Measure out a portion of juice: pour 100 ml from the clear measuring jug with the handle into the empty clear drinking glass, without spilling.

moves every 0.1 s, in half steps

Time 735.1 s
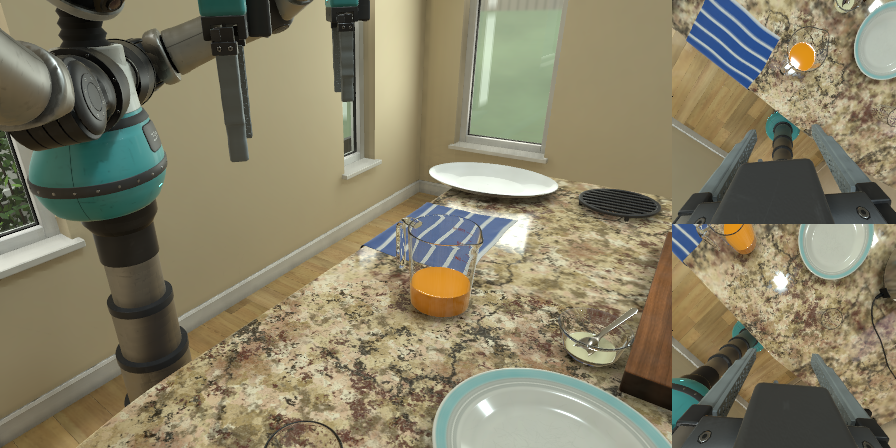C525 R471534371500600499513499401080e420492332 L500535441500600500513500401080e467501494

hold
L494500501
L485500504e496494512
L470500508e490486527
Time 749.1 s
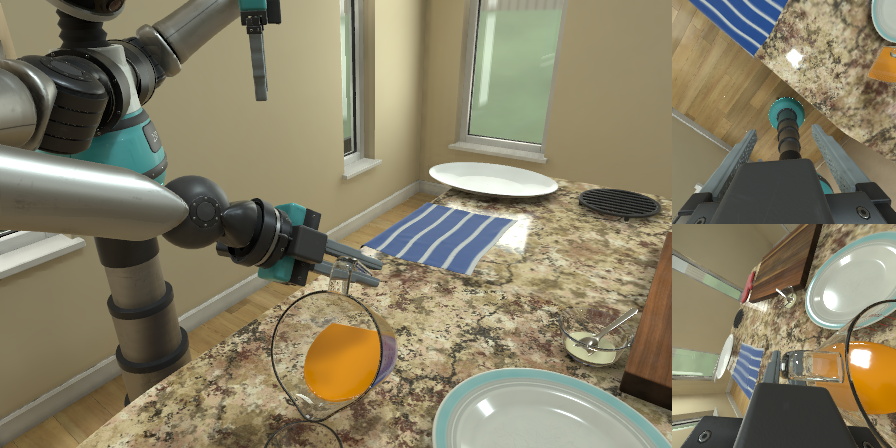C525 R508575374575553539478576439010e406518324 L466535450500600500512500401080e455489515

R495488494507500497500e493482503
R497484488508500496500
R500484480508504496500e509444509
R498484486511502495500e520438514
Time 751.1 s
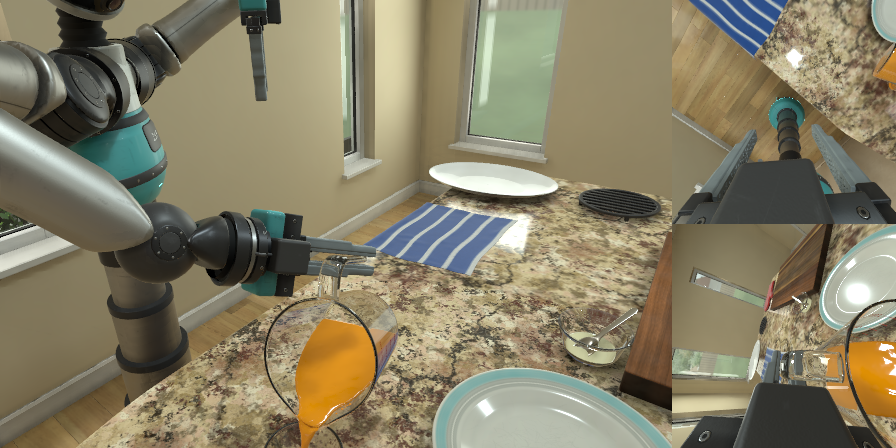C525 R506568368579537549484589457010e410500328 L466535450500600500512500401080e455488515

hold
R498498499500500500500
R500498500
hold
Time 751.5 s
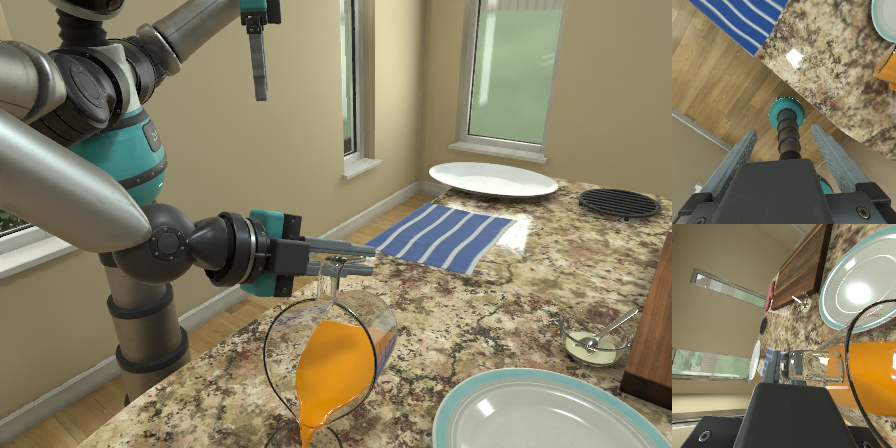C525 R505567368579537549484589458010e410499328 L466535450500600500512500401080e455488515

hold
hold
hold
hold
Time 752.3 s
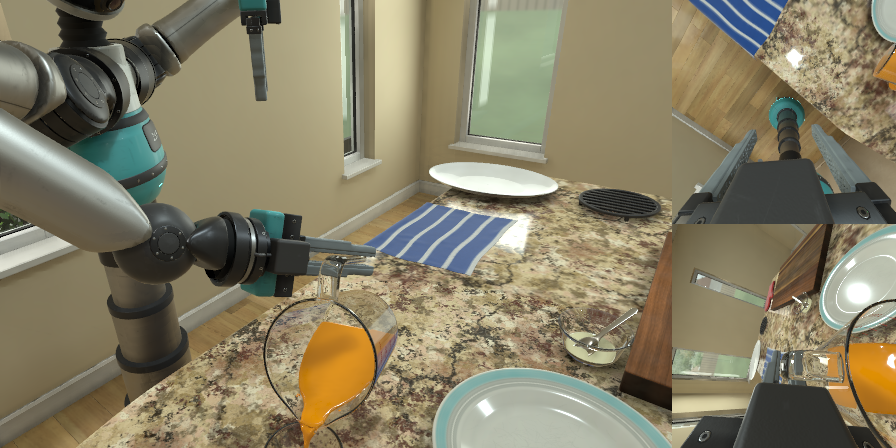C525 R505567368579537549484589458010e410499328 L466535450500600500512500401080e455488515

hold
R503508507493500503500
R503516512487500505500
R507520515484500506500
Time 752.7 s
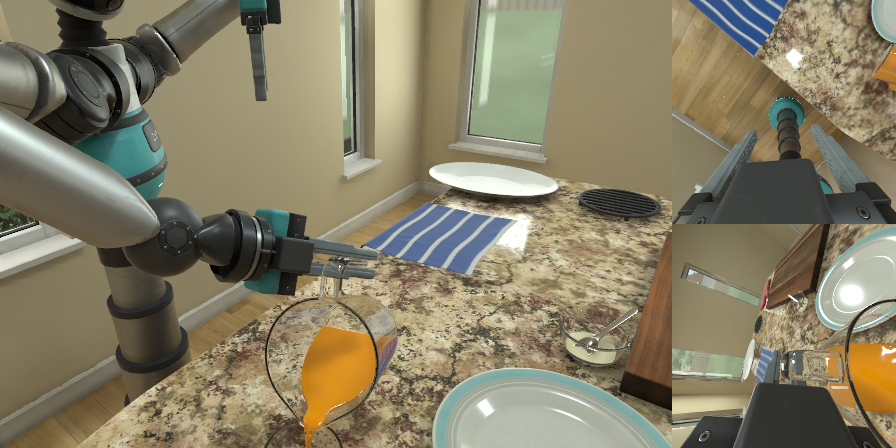C525 R506570369578542546482586452010e410501328 L466535450500600500512500401080e455488515

R506518516484500506500
R502514514487500505500
R500510510490500503500
R501504506494500501500
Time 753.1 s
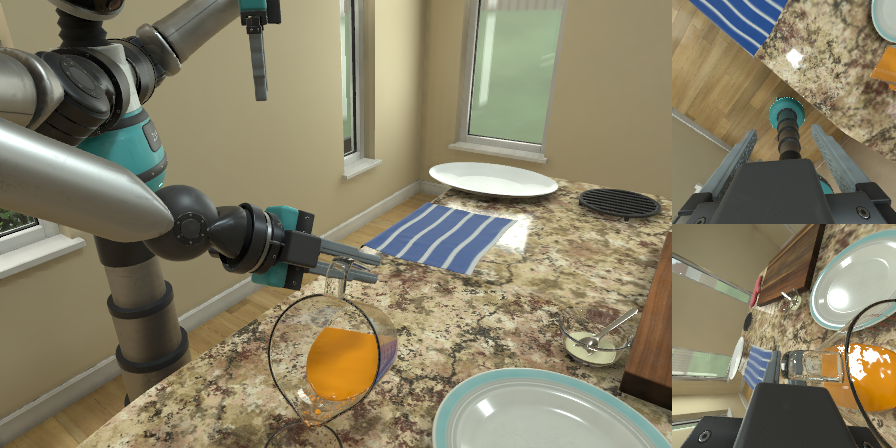C525 R507573372577548543480581445010e408507326 L466535450500600500512500401080e455488515

hold
R499500502
hold
hold
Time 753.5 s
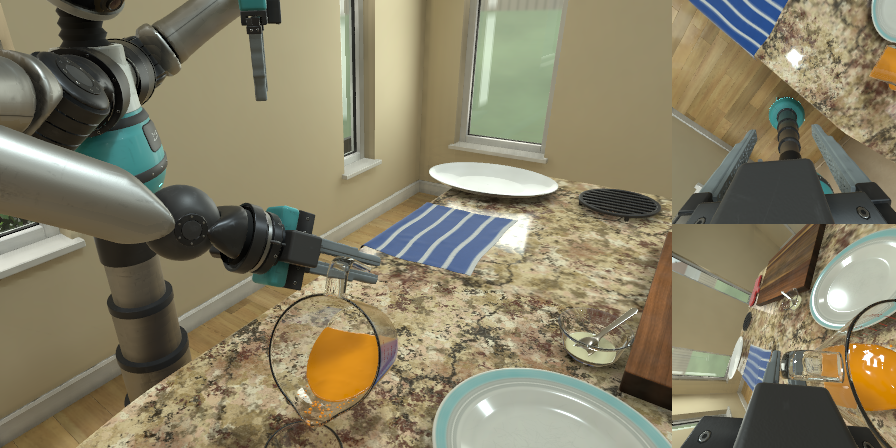C525 R507573372577548543480581445010e408509325 L466535450500600500512500401080e455488515

hold
hold
hold
R506498502496500502500
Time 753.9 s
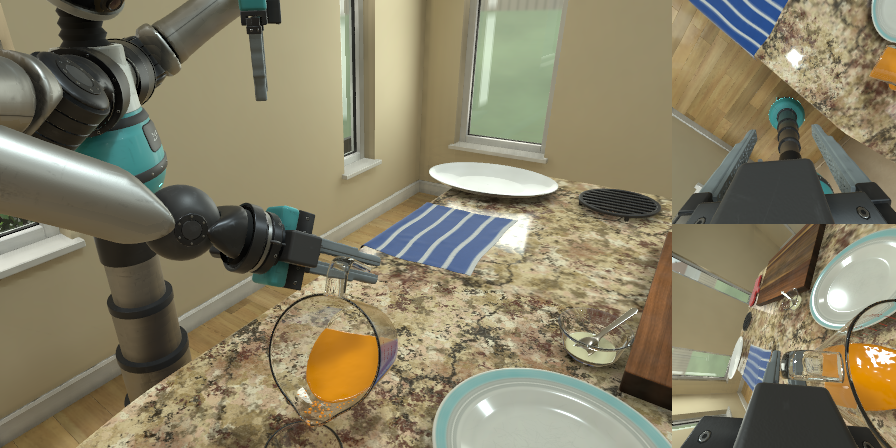C525 R507573372576549542480581444010e408509325 L466535450500600500512500401080e455488515

R514498508493500503500e496544492
R529498521488498503500e508568489
R540500533484496506500e537558492
R549502542478496507500
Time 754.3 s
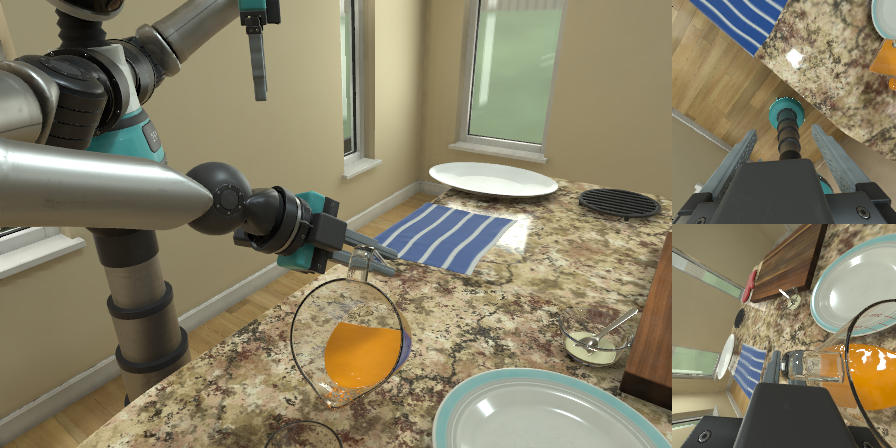C525 R514574377574556539478574436010e411520324 L466535450500600500512500401080e455489515

R552504552475492507500
R546504560474486506500
R533510563474480506500
R527512566474478506500
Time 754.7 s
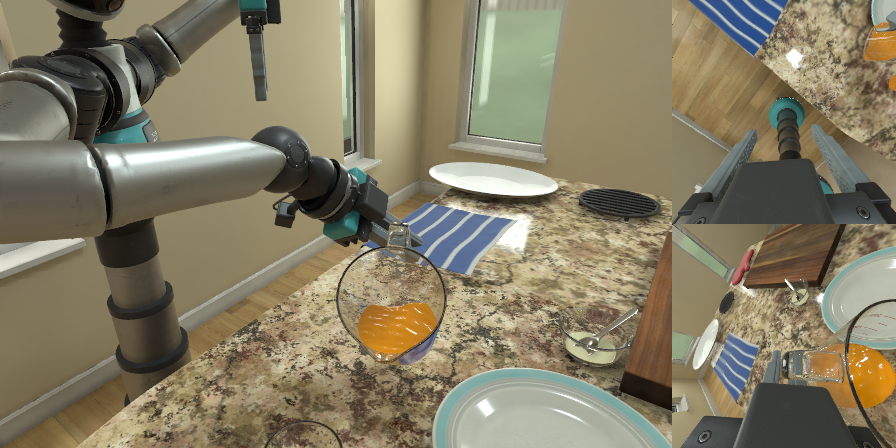C525 R523576390566566535483558421010e429529326 L466535450500600500512500401080e455489515

R518514567475478504500
R512518565475476504500
R509520563474476501500
R505522562474476501500
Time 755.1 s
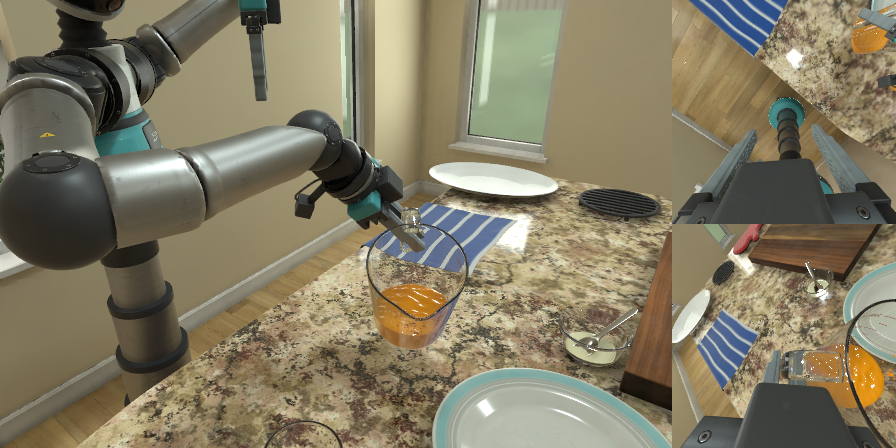C525 R526580404559574532496542409010e444535333 L466535450500600500512500401080e455489515

R500522562473476500500e560514540
R499524560474476499500e556512542
R499526560475474497500e550512540
R497530559475474497500
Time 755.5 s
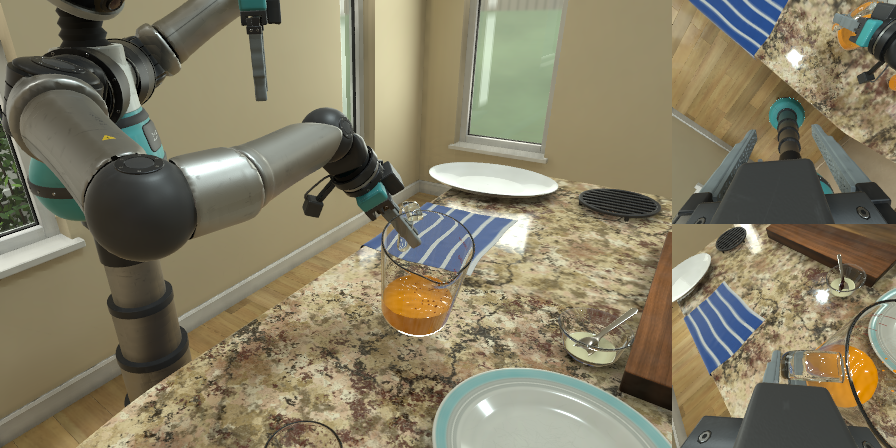C525 R526586417554579529514525404010e456538341 L466535450500600500512500401080e455488515

R498528558475474497500
R498528555476474495500
R497530552477474494500
R499528553479472492500
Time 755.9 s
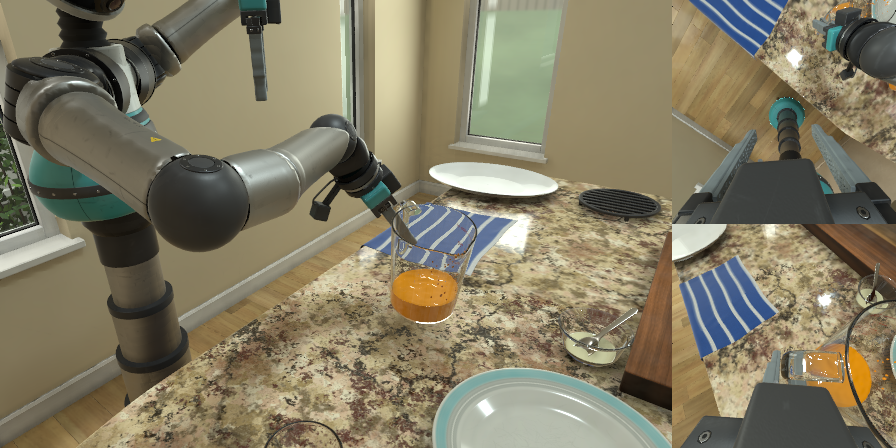C525 R526592428552582526534508406010e465542351 L466535450500600500512500401080e455488515

R499526553483472493500
R502520556487470493500
R502518556491468496500
R504518552494470498500
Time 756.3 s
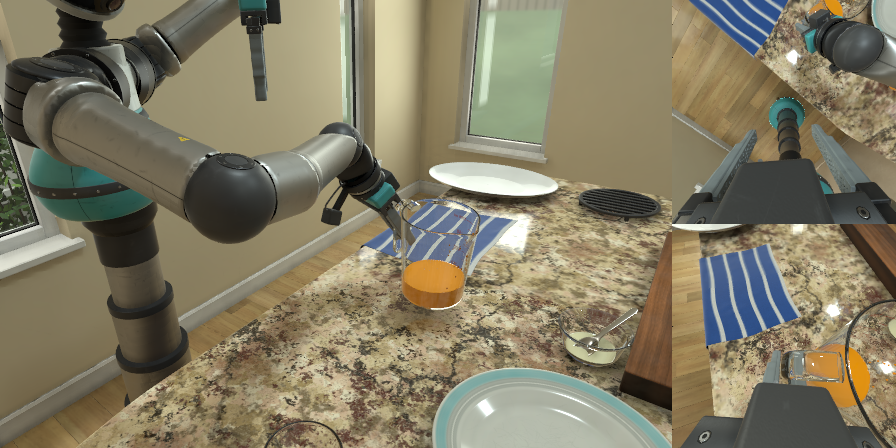C525 R527598440548582531555500416010e470544359 L466535450500600500512500401080e455488515

R506522543497474498500
R506530529495482497500
R502538518495488497500
R501536508495496497500
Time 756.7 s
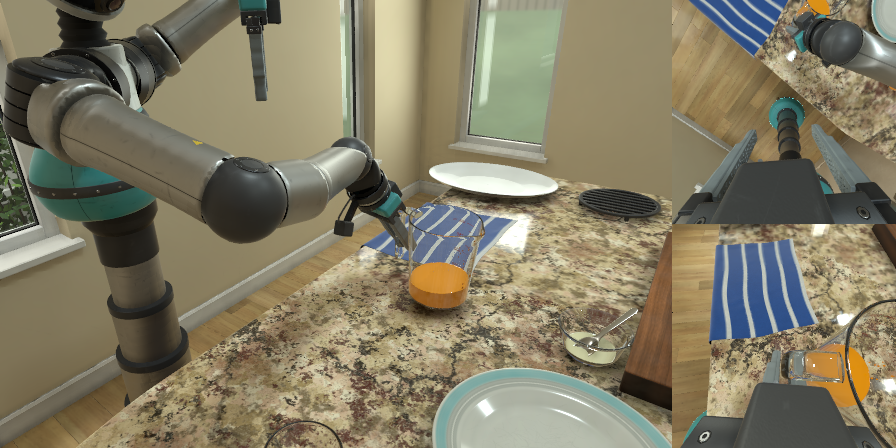C525 R528605447544582536565498424010e472547364 L466535450500600500512500401080e455488515

R502530501
R500518500498500496500
R498510499
R498504499
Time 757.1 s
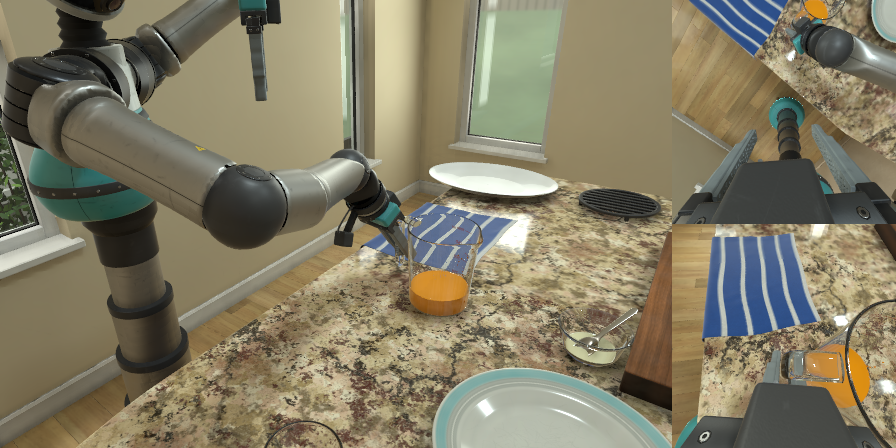C525 R528608447546582535565496424010e472549365 L466535450500600500512500401080e455488515

hold
hold
hold
R501494498
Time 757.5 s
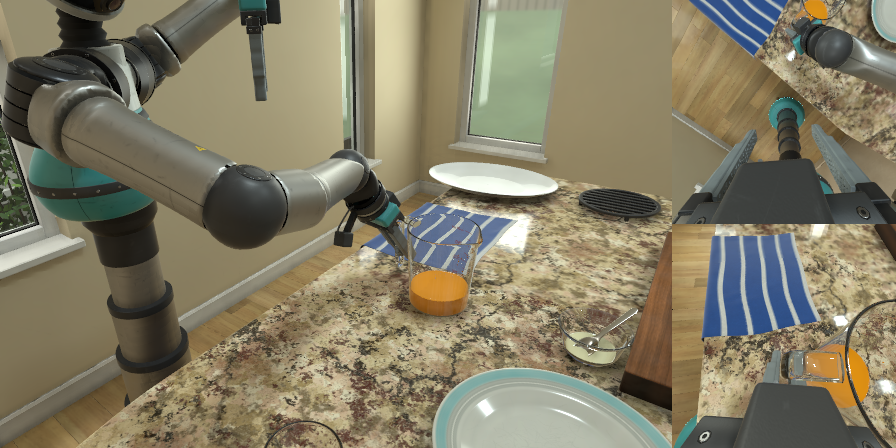C525 R528609447546582535565496424010e472549366 L466535450500600500512500401080e455489515

R500486497
R500474497502502501500
R499466494500504500500
R498462486500508500500
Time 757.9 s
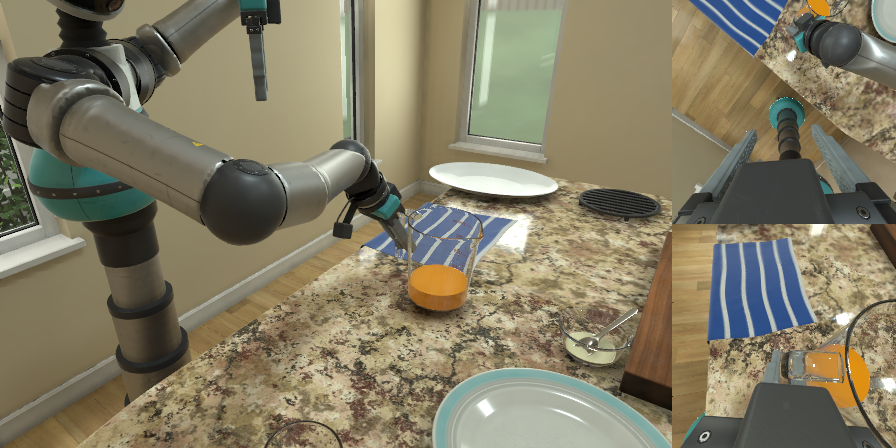C525 R527604446545582535563498422010e472547364 L466535450500600500512500401080e455489515

R496462475500514500500
R496462465501518498500
R496466458503522500500
R496472450505528503500
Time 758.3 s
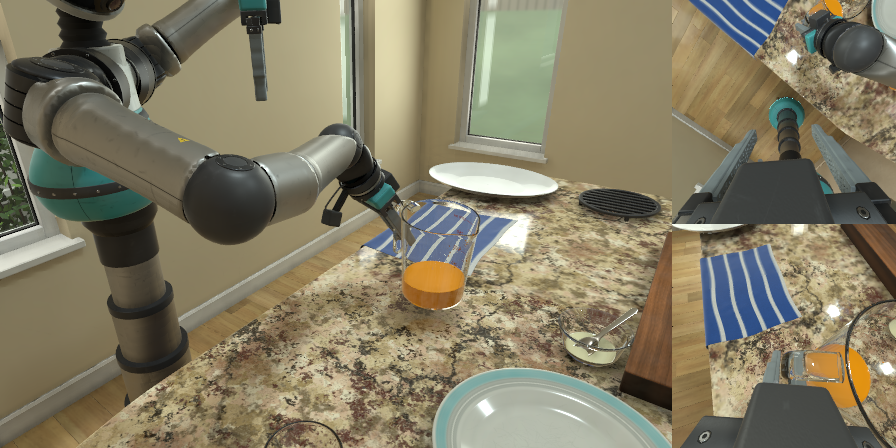C525 R527596438549582530550501414010e470544359 L466535450500600500512500401080e455489515

R496474443508530503500
R497474442510530503500
R499470440514530505500
R499470443515530506500
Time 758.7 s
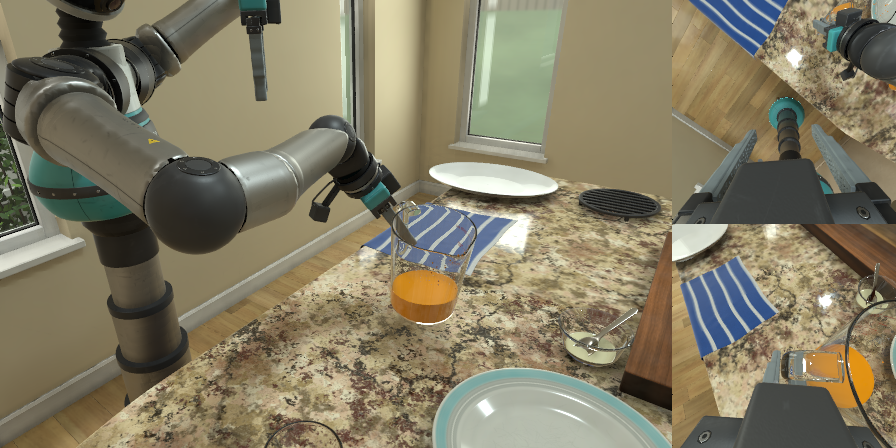C525 R526591425552581527529513405010e464542350 L466535450500600500512500401080e455489515

R501468444519528504500
R500466441522526503500
R501466437522526503500
R500470438522526503500
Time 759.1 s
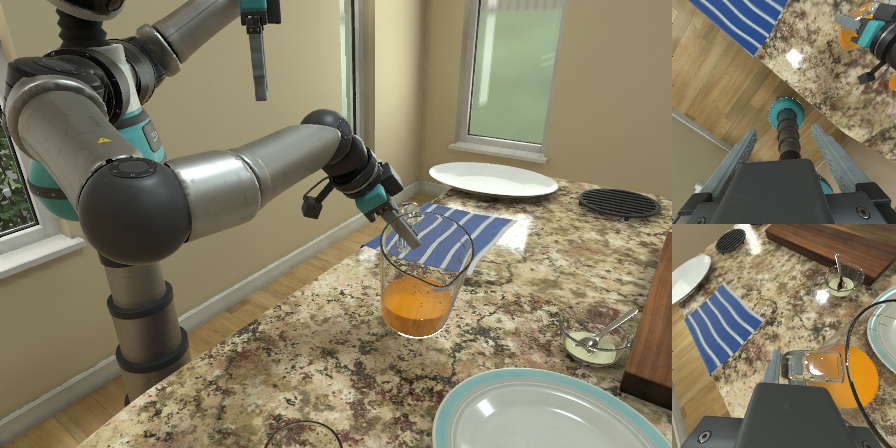C525 R526584413555578530509530405010e455539341 L466535450500600500512500401080e455489515

R500472438522524501500
R498472437523524499500
R495474438523524499500
R493478441521522498500
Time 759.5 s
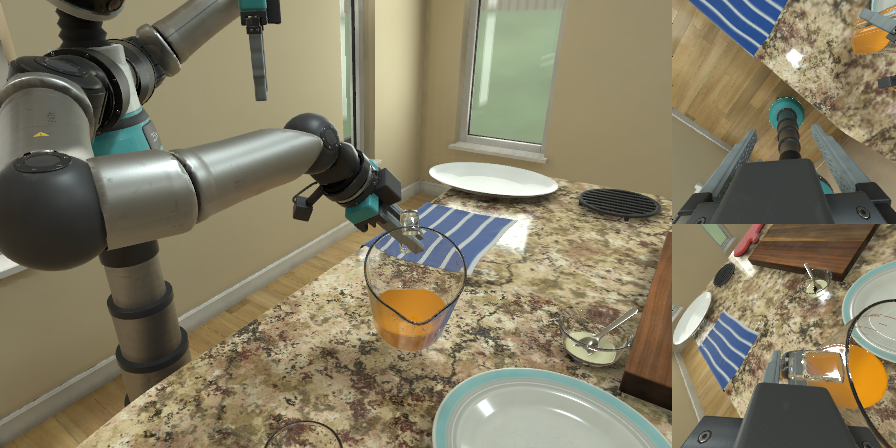C525 R525579399561571534492548413010e443535332 L466535450500600500512500401080e455489515

R489482443520520497500
R488482445520520497500
R485484445517520497500
R482486450517516497500
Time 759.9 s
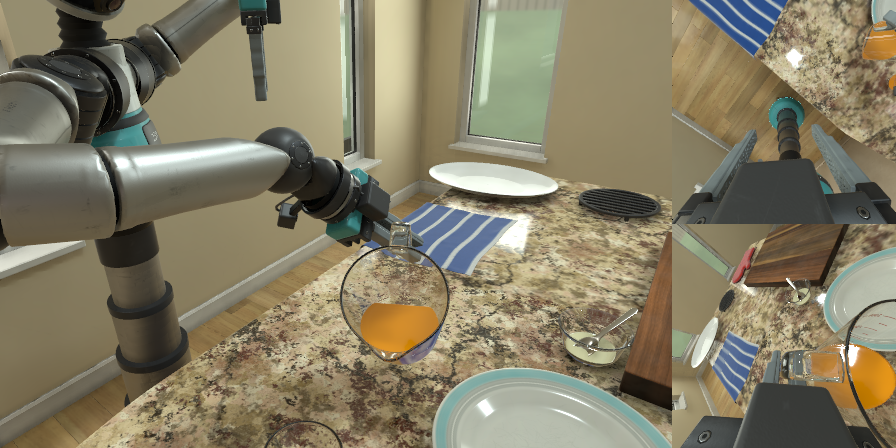C525 R522576388568564535482561423010e430529326 L466535450500600500512500401080e455489515

R478490455515514496500
R474492457515512496500
R471492462514510498500
R468494465512508497500
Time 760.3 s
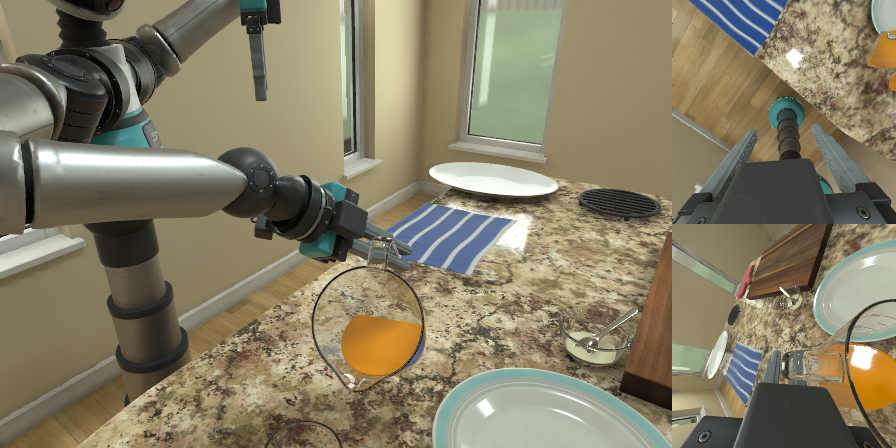C525 R517574379573558537478571433010e418523324 L466535450500600500512500401080e455489515

R466494468512506497500
R467496474512504497500
R469498478510502497500
R473500483507500497500
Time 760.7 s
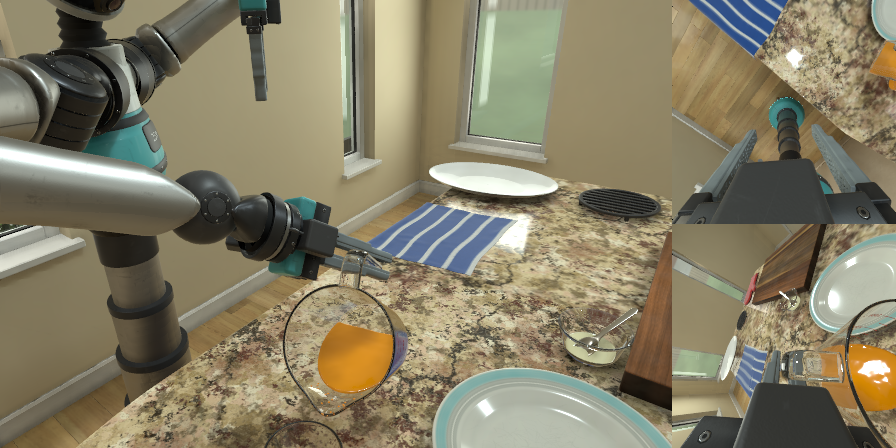C525 R510574374576552540479577440010e409517324 L466535450500600500512500401080e455489515

R479500488504500498500
R486498492503500500500
R491498496
R495498497500500500500
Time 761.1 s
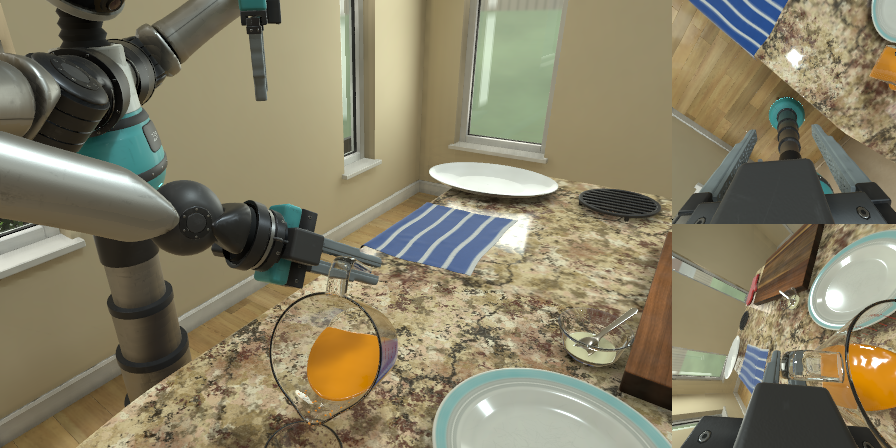C525 R507574372576550541479579443010e407512325 L466535450500600500512500401080e455489515

hold
hold
hold
hold
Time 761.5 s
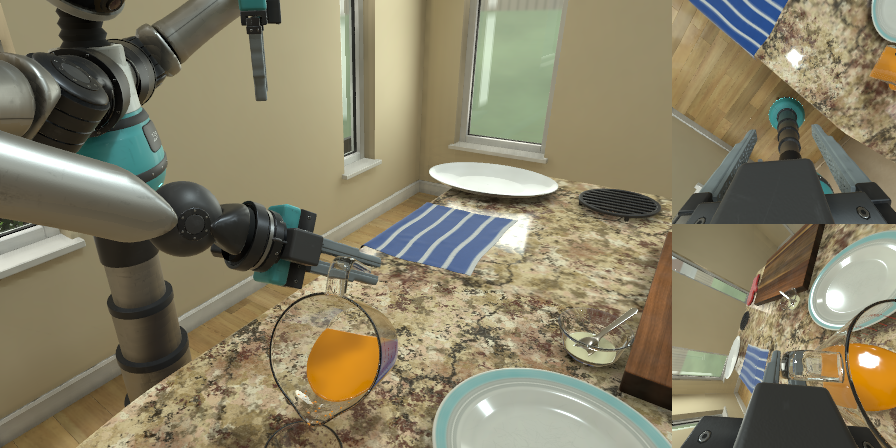C525 R507574372576550541479579443010e407511325 L466535450500600500512500401080e455489515

hold
hold
hold
hold
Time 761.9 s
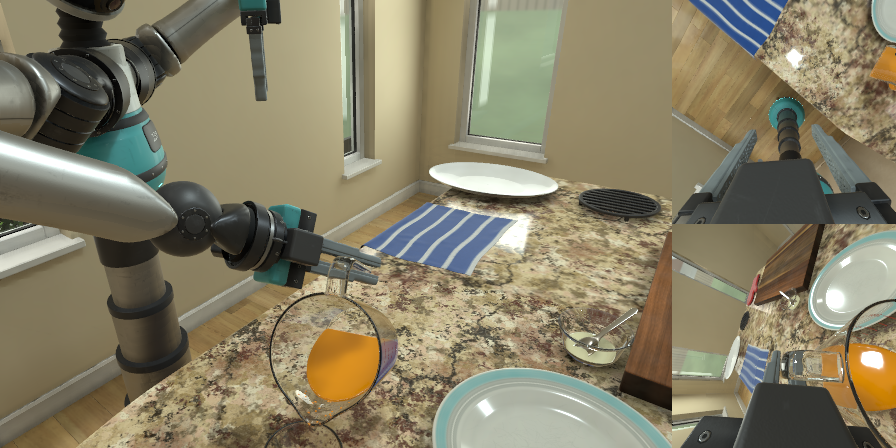C525 R507574372576550541479579443010e407511325 L466535450500600500512500401080e455489515

hold
hold
R498494496503500500500
R497492493507500497500e517458510
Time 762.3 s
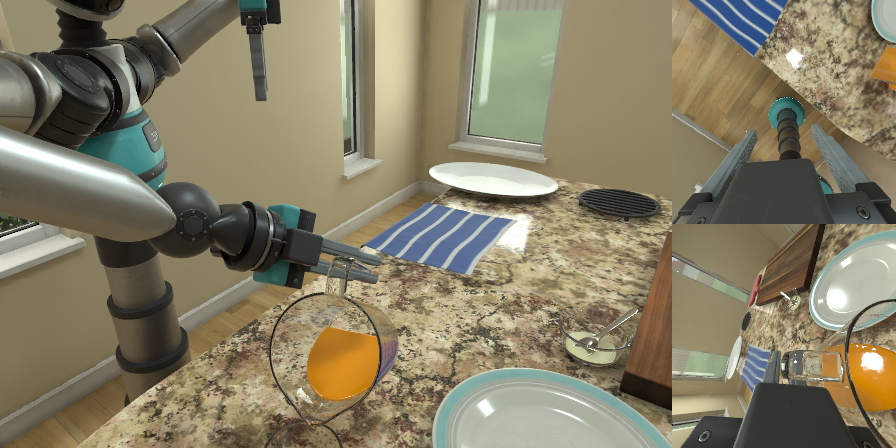C525 R507573372576549542480580444010e407510325 L466535450500600500512500401080e455489515

R497490490508500496500e518452513
R495486489510500497500e515458513
R494484488510500497500e511466513
R494482491510500497500e506474509
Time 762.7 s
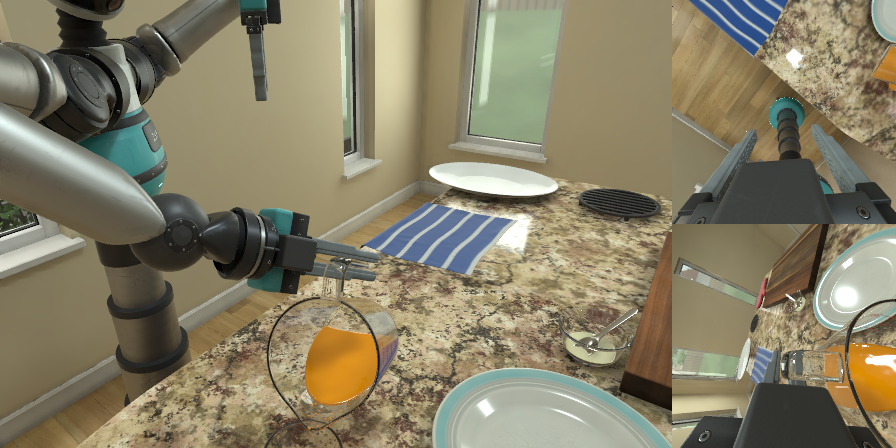C525 R506570370578543546482585451010e411501328 L466535450500600500512500401080e455488515

R496486492510500497500e505484506
R496488492507500497500
R496490492506500499500
R496490495506500499500
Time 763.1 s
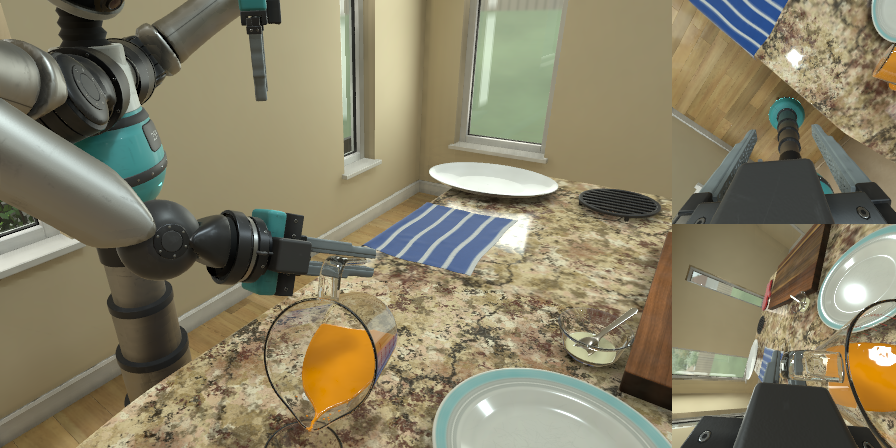C525 R505568368578539549484588456010e411498329 L466535450500600500512500401080e455488515

hold
R500496497
hold
hold
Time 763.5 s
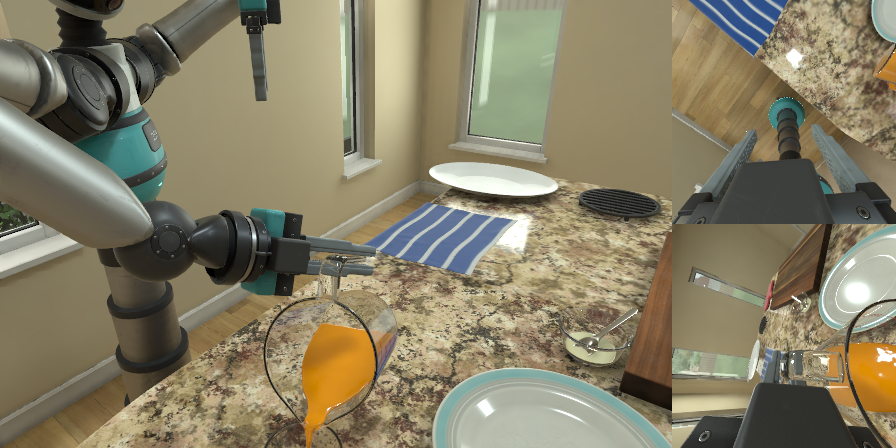C525 R505567368579538549484589457010e411497329 L466535450500600500512500401080e455488515

hold
hold
hold
hold
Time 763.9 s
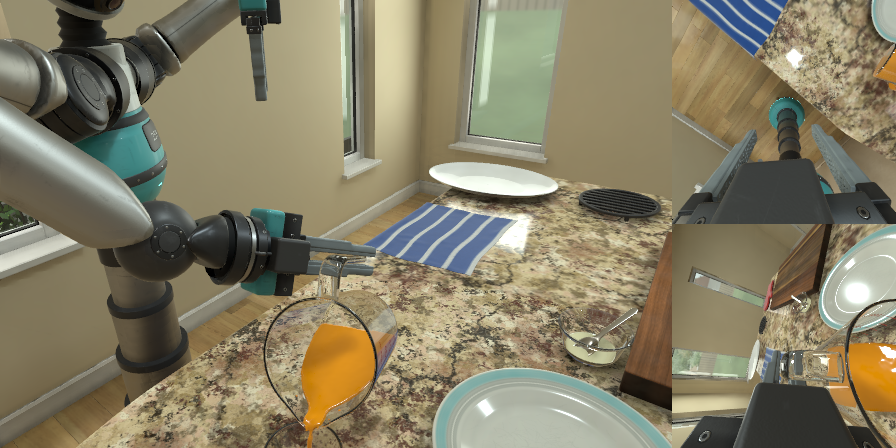C525 R505567368579538549484589457009e411497329 L466535450500600500512500401080e455488515

hold
hold
hold
hold
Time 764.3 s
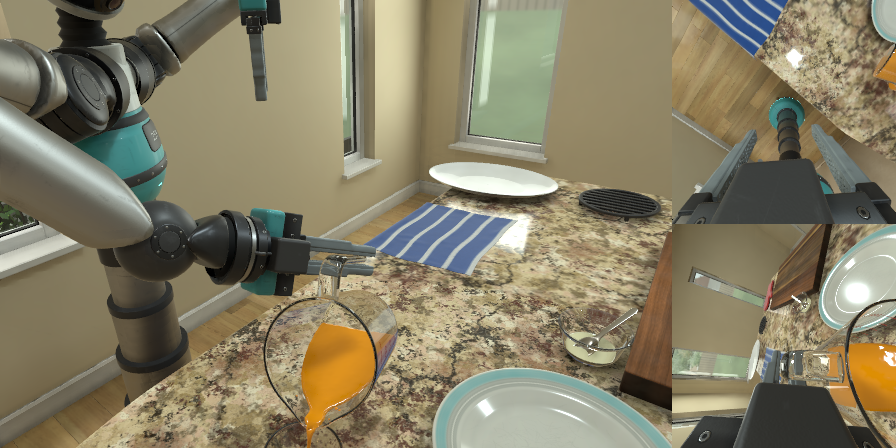C525 R505567368579538549484589457009e411497329 L466535450500600500512500401080e455488515

hold
hold
hold
hold
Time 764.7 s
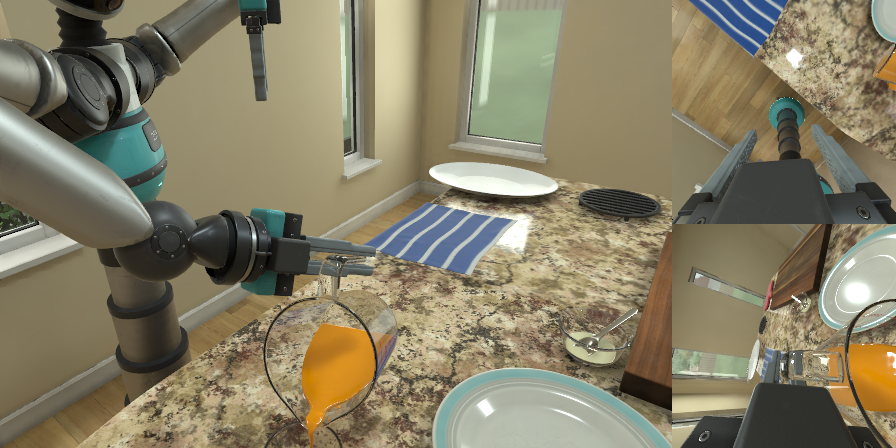C525 R505567368579538549484589457009e411497329 L466535450500600500512500401080e455488515

hold
hold
hold
R499500502
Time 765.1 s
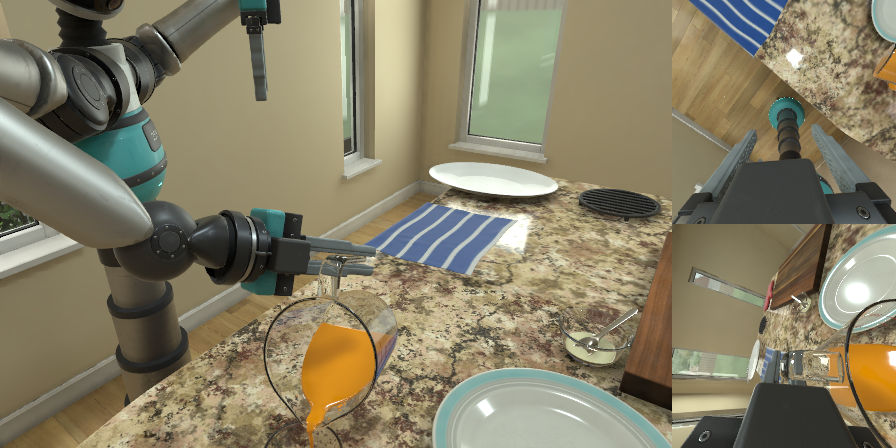C525 R505567368579538549484589457009e411497329 L466535450500600500512500401080e455488515

R503508507494500501500
R505516511488500503500
R507520515484502506500
R506518516484500506500
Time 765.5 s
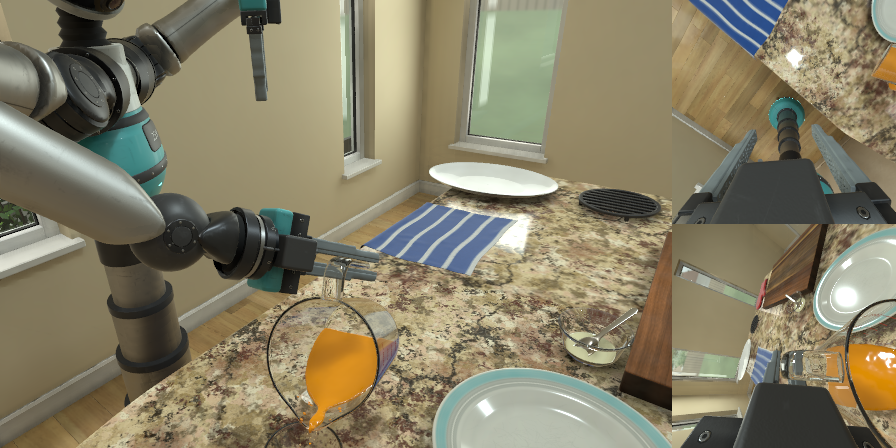C525 R507571370578545544481584449009e411501328 L466535450500600500512500401080e455488515

R503514512487500505500
R502510511489500505500
Re493516495
hold
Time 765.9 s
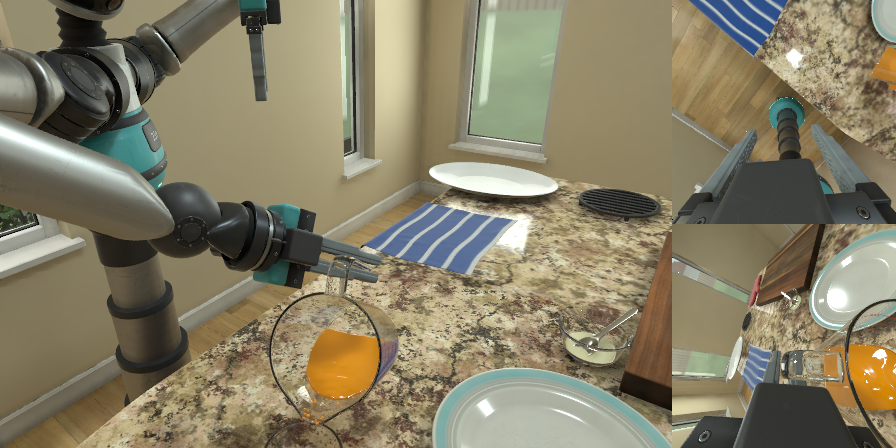C525 R507573372576549542479580444009e409507326 L466535450500600500512500401080e455488515

hold
R500498500
hold
hold
